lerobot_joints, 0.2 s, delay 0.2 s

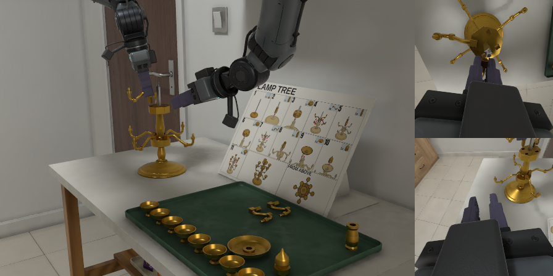R joints 15 42 -62 88 -40 23 6, 282 -50 257, -9 92 -38, 99 10 0, 22. L joints 39 47 -76 101 -55 -38 89, 392 199 245, 16 -11 -98, -57 -82 0, 11. Torso joints 760. Base. Camera -497 -855 450, 71 66 -25, 67 -74 -2
{"right_j1.pos": 15.1, "right_j2.pos": 42.3, "right_j3.pos": -61.8, "right_j4.pos": 88.4, "right_j5.pos": -40.3, "right_j6.pos": 22.6, "right_j7.pos": 6.4, "right_grip.pos": 23, "left_j1.pos": 38.7, "left_j2.pos": 47.0, "left_j3.pos": -75.6, "left_j4.pos": 101.1, "left_j5.pos": -54.9, "left_j6.pos": -37.6, "left_j7.pos": 89.5, "left_grip.pos": 12, "t1.pos": 760.4, "forward.pos": 0.0, "left.pos": 0.0, "turn_left.pos": 0.0}

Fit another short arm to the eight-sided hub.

{"right_j1.pos": 15.1, "right_j2.pos": 42.3, "right_j3.pos": -61.8, "right_j4.pos": 88.4, "right_j5.pos": -40.3, "right_j6.pos": 22.7, "right_j7.pos": 6.4, "right_grip.pos": 23, "left_j1.pos": 38.6, "left_j2.pos": 46.4, "left_j3.pos": -75.8, "left_j4.pos": 100.2, "left_j5.pos": -54.3, "left_j6.pos": -37.6, "left_j7.pos": 89.0, "left_grip.pos": 0, "t1.pos": 760.4, "forward.pos": 0.0, "left.pos": 0.0, "turn_left.pos": 0.0}
